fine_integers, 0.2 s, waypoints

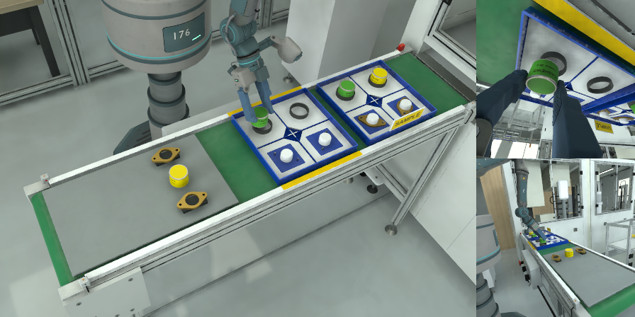R 487 62 72, 51 8 -85, -7 100 5, 48. Camera 1166 -608 1030, -48 40 -78, 60 80 4
48685,6244,7247,-692,25969,886,4846

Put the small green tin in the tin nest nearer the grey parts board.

49040,7335,6837,-852,25975,990,3573
